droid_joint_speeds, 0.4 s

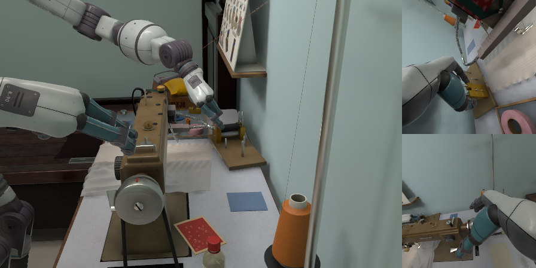R joints 11 32 32 112 71 -84 21, 552 -452 306, 12 70 -71, 98 -18 0, 119, tips 21 -14 152, 30 130 154, 6 130 155. L joints 54 41 -63 90 53 -36 -36, 763 133 85, 49 11 -86, -31 95 -5, 31, tips 21 -23 153, 22 -92 155, 9 -56 79. Torso joints 554. Base. Camera 750 -984 547, -3 91 -41, 100 3 -2

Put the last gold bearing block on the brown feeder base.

[0.00, 0.00, 0.00, 0.00, 0.00, 0.00, 0.00, 0.00, 0.000, 0.000, 0.000, 0.000, 0.000, 0.000, 0.000, 0.000, 0.000, -0.01, 0.00, 0.03, 0.04, -0.11, -0.03, 0.10, 0.73, 0.000, -0.002, 0.000, 0.000, 0.000, 0.000, 0.000, -0.001, 0.021, 0.000, 0.000, 0.000, 0.000]
